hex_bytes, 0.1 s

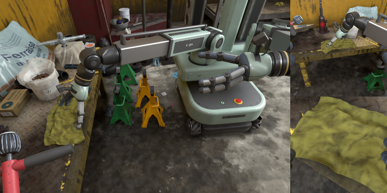R -320 513 465, -47 84 -29, -62 -8 78, 126, tips 0 -74 145, 12 73 147, -12 72 147. L 146 265 388, -96 18 20, 20 0 98, 126, tips 0 75 145, 12 -74 147, -12 -74 147. Camera 1024, -3 68 73, 100 4 0

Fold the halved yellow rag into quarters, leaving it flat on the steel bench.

7D79047FE747801951000800800800800800800800800800800800800800800800000800800800800800800800800800
